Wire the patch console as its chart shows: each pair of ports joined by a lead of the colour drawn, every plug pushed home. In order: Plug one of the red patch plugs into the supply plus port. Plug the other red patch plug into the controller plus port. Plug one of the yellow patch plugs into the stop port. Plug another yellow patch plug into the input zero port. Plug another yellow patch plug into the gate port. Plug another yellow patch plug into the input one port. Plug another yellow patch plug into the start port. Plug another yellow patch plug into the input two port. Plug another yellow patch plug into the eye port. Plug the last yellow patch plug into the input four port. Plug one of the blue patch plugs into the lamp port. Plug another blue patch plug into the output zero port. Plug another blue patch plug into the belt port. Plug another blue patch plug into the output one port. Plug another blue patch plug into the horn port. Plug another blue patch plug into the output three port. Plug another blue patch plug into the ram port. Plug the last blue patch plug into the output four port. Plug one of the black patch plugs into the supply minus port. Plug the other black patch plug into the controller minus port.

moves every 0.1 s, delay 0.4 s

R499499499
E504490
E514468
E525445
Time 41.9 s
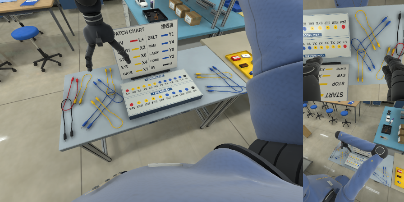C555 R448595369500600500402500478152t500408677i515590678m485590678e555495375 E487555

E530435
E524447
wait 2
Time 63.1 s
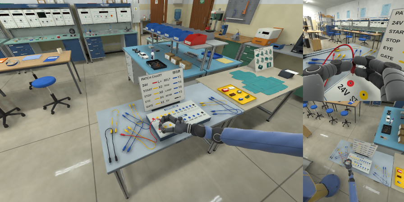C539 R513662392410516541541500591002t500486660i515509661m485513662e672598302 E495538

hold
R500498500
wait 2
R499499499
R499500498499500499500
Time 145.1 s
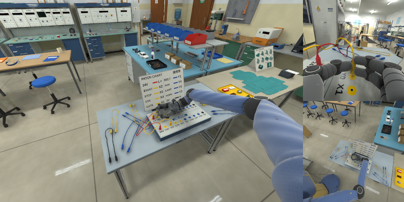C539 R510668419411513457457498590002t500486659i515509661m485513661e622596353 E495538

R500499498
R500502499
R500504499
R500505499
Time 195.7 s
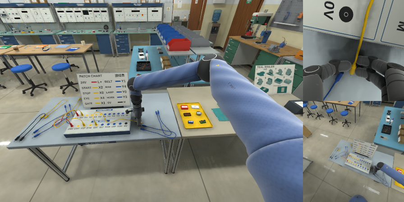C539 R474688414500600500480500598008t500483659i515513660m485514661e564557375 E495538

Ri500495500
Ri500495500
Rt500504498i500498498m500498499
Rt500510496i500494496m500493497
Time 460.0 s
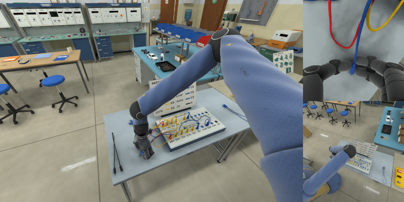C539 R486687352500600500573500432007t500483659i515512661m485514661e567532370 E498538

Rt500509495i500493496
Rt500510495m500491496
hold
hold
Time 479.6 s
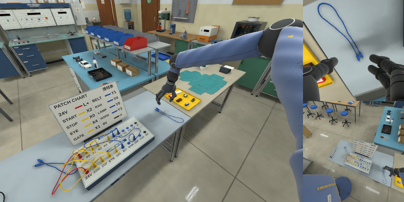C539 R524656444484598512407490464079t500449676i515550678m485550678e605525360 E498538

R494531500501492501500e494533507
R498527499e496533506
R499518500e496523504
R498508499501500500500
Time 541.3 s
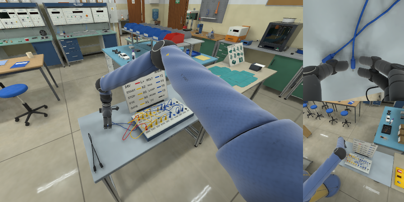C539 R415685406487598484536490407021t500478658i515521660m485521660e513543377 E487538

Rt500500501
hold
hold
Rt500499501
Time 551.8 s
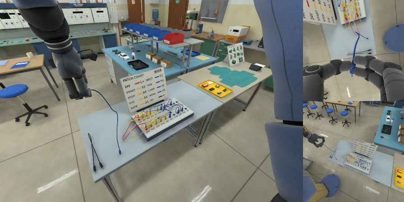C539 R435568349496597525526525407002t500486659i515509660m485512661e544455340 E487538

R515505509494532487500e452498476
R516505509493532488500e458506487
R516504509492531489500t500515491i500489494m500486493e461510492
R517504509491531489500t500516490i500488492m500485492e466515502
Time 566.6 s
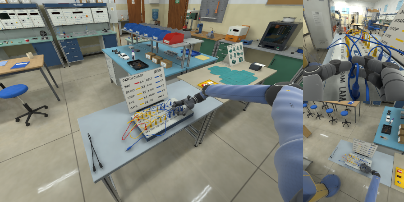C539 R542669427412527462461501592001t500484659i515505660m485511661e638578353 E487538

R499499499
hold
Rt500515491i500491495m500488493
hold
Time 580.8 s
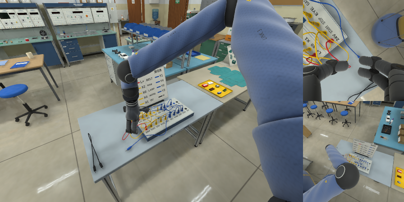C539 R475645366501600500492500400021t500477658i515521660m485521660e566502372 E487538

R489529492500476501500e482518507
R493533494500482500500e481521507
R494535495500489500500e484525508
R497530497500495500500e491525508
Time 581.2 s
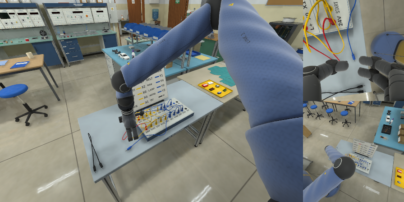C539 R469654361501600500539500408021t500477658i515521660m485521660e556505374 E487538

R498522499e495519506
R500513498
R500504498
hold
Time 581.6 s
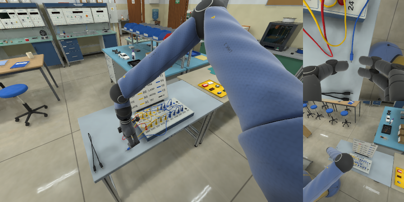C539 R466668359501600499563499422021t500477658i515521660m485521660e547514377 E487538

hold
R499499499
R499502500
R499507501501501501500
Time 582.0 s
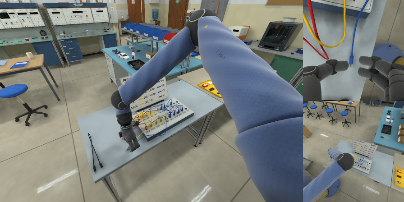C539 R465675358500600500564499423021t500477658i515521660m485521660e545519378 E487538

R498513502501502501500e507523506
R498518503500503500500e511535509
R500519502500502500500e507531507
R500516501
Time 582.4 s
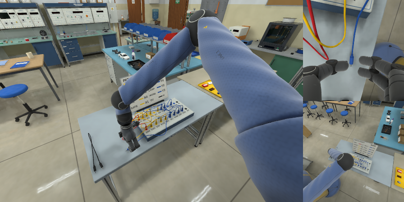C539 R465676359500600500564500423021t500477658i515521660m485521660e545519378 E487538

R499511499
R499506498
R499502499
hold
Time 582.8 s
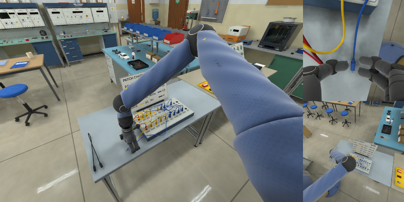C539 R465684360500600500562500421021t500477658i515521660m485521660e548530381 E487538

hold
hold
hold
Rt500504500i500496500m500496500
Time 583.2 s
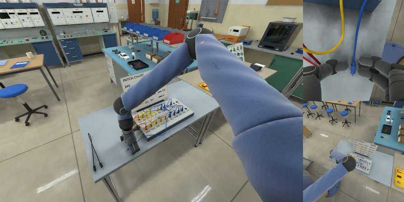C539 R465687360499600500562500421021t500477658i515521660m485521660e547533382 E487538

Rt500505500i500495500m500495500
Ri500495500m500495500
Rt500503501i500495500m500495500
Rt500503501i500495500m500495500
Rt500503500i500495500m500495500
Rt500504500i500495500m500495500
Rt500499499i500494499m500500499
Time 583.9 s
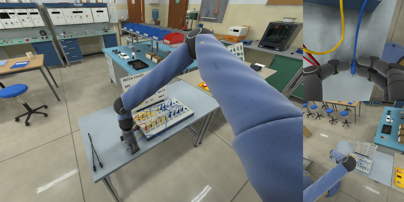C539 R465687360499600500562501421014t500481658i515518660m485518660e547533381 E487538

Rt500505496i500495497m500495497
Rt500511493i500491495m500490495
Rt500516491i500489493m500487493
Rm500488494
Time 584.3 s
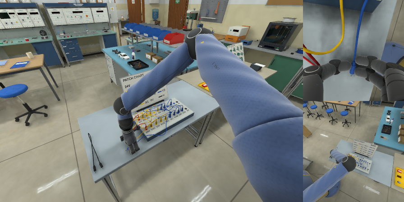C539 R465687360499600500562501421006t500484659i515513661m485513661e547533381 E487538

hold
hold
R499497499
R500493499
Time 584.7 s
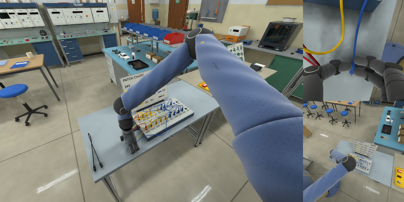C539 R465687360499600500562501421004t500485658i515510660m485511660e547533381 E487538

R500485499500501500500
R499476499500503500500
R498468498500507500500e507480496
R498464498500513500500e508477495
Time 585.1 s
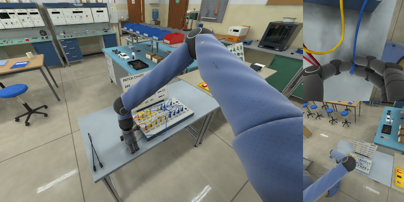C539 R465687360499600500562501421003t500486658i515511660m485511660e547533381 E487538

R497464498500520500500
R497466497500526500500
R499468497500530499500
R499468498500531499500e510487497
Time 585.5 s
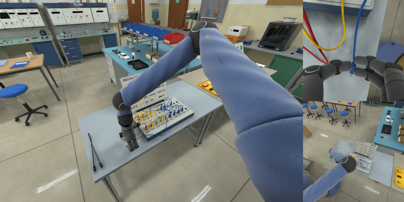C539 R465677360499600500557501418003t500486658i515511660m485511660e550526380 E487538

R499469497500531500500e509486496
R499469496499531500500e510488496
R498469497499532500500e509489496
R499469497500532499500e507489496
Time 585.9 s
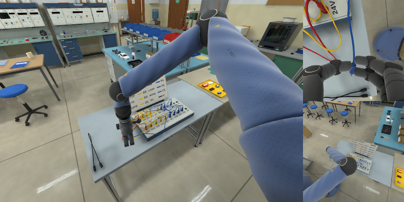C539 R464662359499600501523501403003t500486658i515511660m485511660e554519378 E487538

R501471500500532499500e509490496
R505474505498531498500e511491496
R509478512497531497500
R514482520496531496500
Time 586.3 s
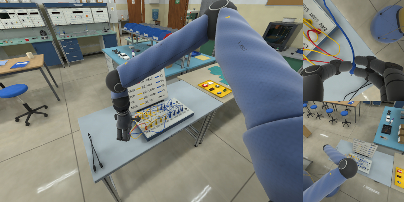C539 R464649359499600501475501403003t500486658i515511660m485511660e558513376 E487538

R518484526495531496500
R520486529494531496500e525504499
R522487529493531497500e527505498
R522487529493531498500e526498495
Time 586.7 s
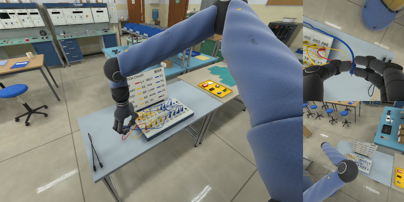C539 R467638361502600499433500426003t500486658i515511660m485511660e563508375 E487538

R522487529493530499500e526491492
R522486529493530499500
R523487530493530500500
R523488531494530501500
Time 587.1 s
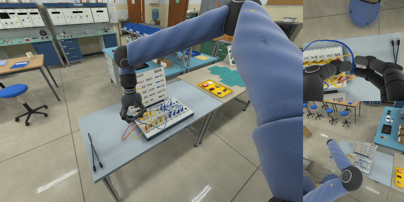C539 R476632374503599488406499466003t500486658i515511660m485511660e575509374 E487538

R524488530494531502500e540517494
R523488528493531503500e541518492
R522488528494530504500e543519490
R523488528495530505500e544520488
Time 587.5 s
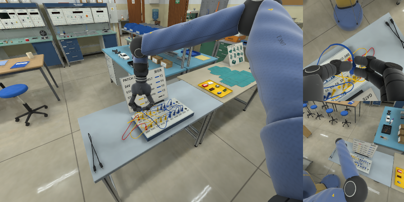C539 R484627385497598478400499506003t500486658i515510660m485512660e588509371 E487538

R524487528496531505500e547522485
R524489528496531506500e544524484
R524489528497530507500e546530482
R524490528497529508500
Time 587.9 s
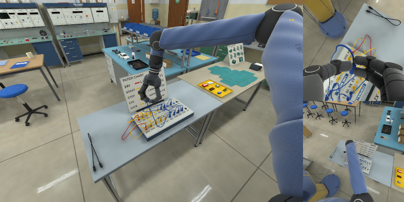C539 R495621400479594473417498556002t500486658i515510660m485512660e606516367 E487538

R526495530497525510500
R528502533498519513500
R532512536498511518500
R536521539498505521500e528539483
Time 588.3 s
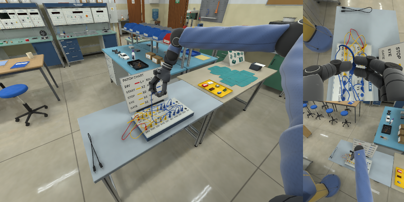C539 R506616414460590481452497588002t500486658i515510660m485512660e625526360 E487538

R539527541498502523500e519539488
R540531541498500524500e509542495
R539533540499499525500e499545502
R536535539499498525500e486549511
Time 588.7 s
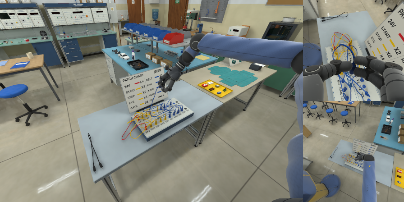C539 R516616427443582491479496598002t500486658i515510660m485512660e642541351 E487538

R531538535499499522500e478549516
R525541529499499518500
R517541520500499513500
R509542511501500509500
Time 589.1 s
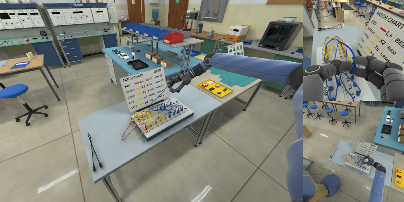C539 R534630447416554488483494598002t500486658i515510660m485511660e645557349 E487538

R503537504
R499529499
R497519498t500513493i500490495
R498511498t500510494i500492496m500490495
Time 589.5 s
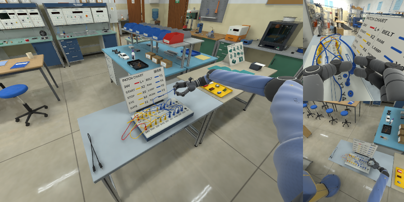C539 R546645460406531485482492598002t500486658i515510660m485511660e634574356 E487538

R498504499
hold
hold
hold
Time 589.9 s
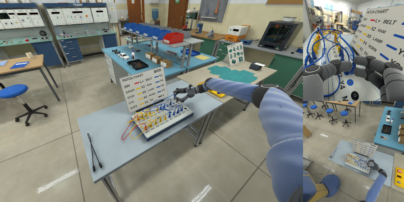C539 R548661462404526486483491598002t500486658i515510660m485512660e629584358 E487538

hold
R499500499
R498503499
R498504499
R499503499501500499500
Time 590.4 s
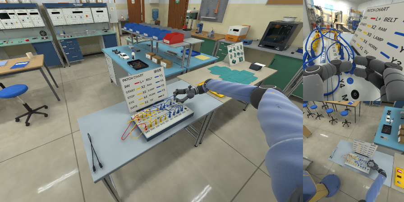C539 R548662462404526486483490598002t500486659i515510660m485512661e628585358 E487538

R499503498
R499503498
R499504498
R499504499
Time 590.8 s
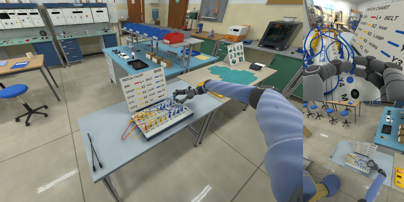C539 R547664463405526486483490598002t500486659i515510660m485512661e627586359 E487538

R499503498
R499501498
R499501498
R499501499
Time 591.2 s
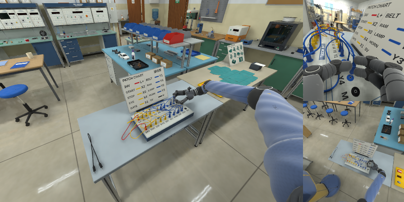C539 R547666462405527486483490598002t500486659i515510660m485512661e626587359 E487538

R499501499
hold
Rt500512493i500491495m500489494
hold
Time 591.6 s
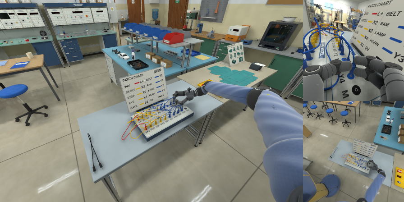C539 R547668462405527486483490598002t500486659i515510660m485512661e625588359 E487538

hold
R499500499t500514491i500489494m500487493
R499502498t500515491
R499503498
R499505498
R499505498i500489494
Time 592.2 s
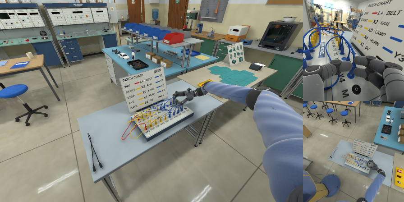C539 R547669463405527486483490598002t500486659i515510660m485511660e625588360 E487538

R499506498
R500507499
R500508499
R499507498500500500500
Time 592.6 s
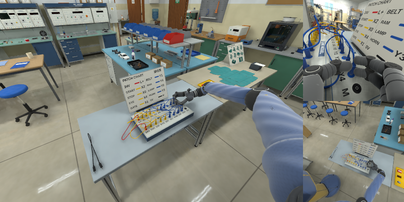C539 R547670463405527486483490598002t500486659i515509660m485511661e624589360 E487538

R499507498
hold
R499499499
hold
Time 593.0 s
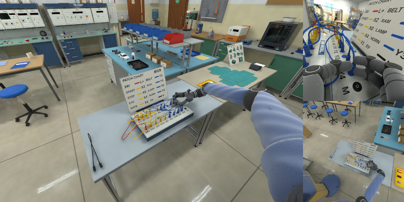C539 R547671463405527486482490598002t500486659i515509660m485511661e623590361 E487538

hold
R499499498
hold
hold
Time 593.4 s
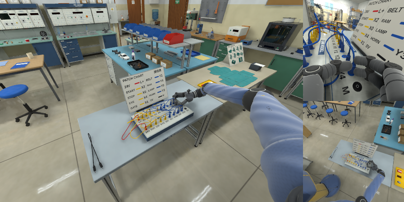C539 R547671463405527486483490598002t500486659i515509660m485511661e623590361 E487538

R499497498
hold
hold
hold
hold
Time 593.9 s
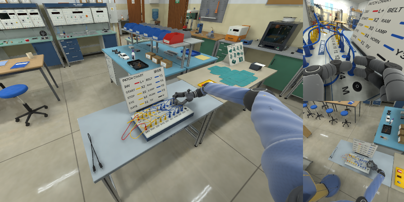C539 R547671463405527486482490598002t500486659i515509660m485511661e623590360 E487538

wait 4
Rt500510493i500493495m500491494
Rt500501497i500503498m500501497
Rt500493500i500511500m500509499
Rt500492501i500511501m500510500
Rt500492501i500510501m500509501
Rt500496500i500504500
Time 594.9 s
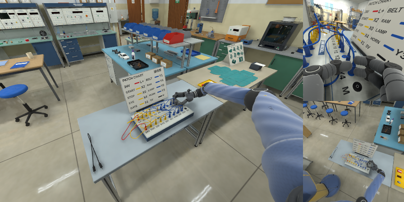C539 R547671462405527486483490598002t500486659i515509660m485511661e624590360 E487538

Rt500499500i500501500m500501500
R500499498
R502498498
R504497499
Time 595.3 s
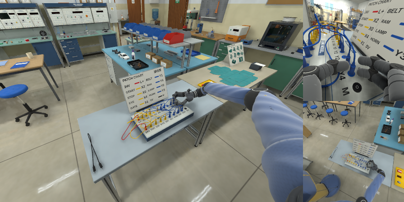C539 R547671462405527486482490598019t500478659i515520660m485520660e624590360 E487538

R509494500
R513490501
R519482502500500499500
R522474502501500498500
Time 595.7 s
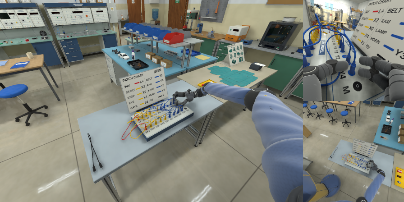C539 R548671462405527486482490598022t500477659i515521660m485521660e624590360 E487538

R524464501501500496500
R524455502501500494500
R523449502501500492500
R523445503501501491500
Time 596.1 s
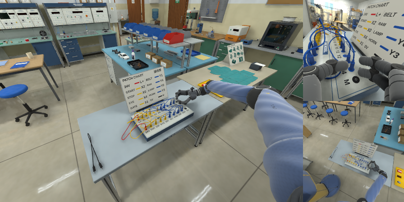C539 R555666464405528486483490598022t500477659i515521660m485521660e625586360 E487538

R521446503502500492500
R518453502501500493500
R513465502501500495500
R509477501500499497500
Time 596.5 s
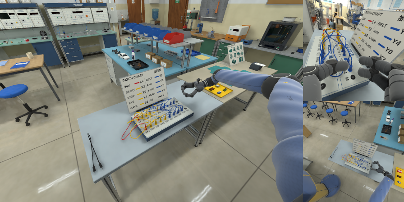C539 R566647465408537488483490598022t500477659i515521660m485521660e633571358 E487538

R504487501500499498500
hold
hold
hold
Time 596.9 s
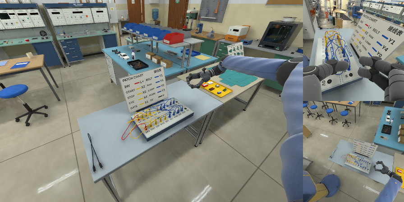C539 R574629467411545489483489598022t500477659i515521660m485521660e637553356 E487538

hold
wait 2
R498498498
hold
hold
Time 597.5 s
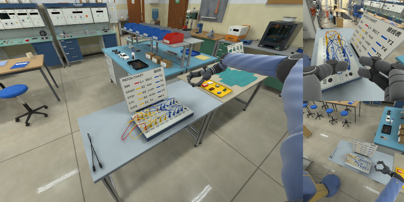C539 R574628467412546489482490598022t500477659i515521660m485521660e636550356 E487538

R493498492500501498500t500498500i500502500m500502500
R486498486501501495500t500489501i500511500m500511500
R477496478502501491500t500485505i500519509m500519509
R467496470502501487500t500481514i500519516m500519516
R459496463503501484500t500481516i500520516m500520516
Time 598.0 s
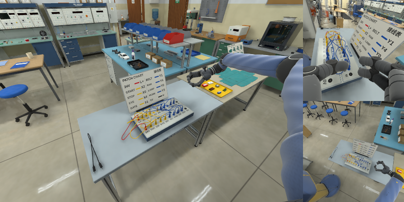C539 R574628467412546489482490598022t500477659i515521660m485521660e636550356 E487538

R452496459503501482500
R449496458503502481500
R448496458504502481500t500496502e497481499
R449496458504500481500t500500499e489477506
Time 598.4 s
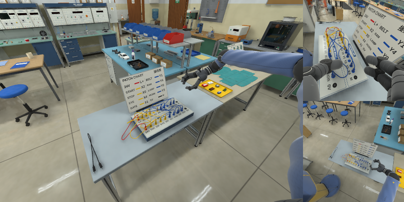C539 R565628458418557491483490598053t500463665i515538669m485538669e644546349 E487538

R450497459503499482500t500499499e479477514
R452498460503495482500e471476520
R453497462504489483500t500499500e462474525
R455496464504482485500e455473527
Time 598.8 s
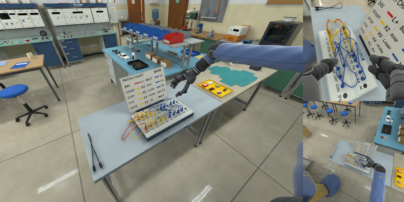C539 R541627439439580498483489598080t500448677i515551678m485551678e649539344 E487538

R457496464505477486500e452473526
R460497465506474487500e452474523
R460498465507473488500e451474520
R460499464508473489500e451475517
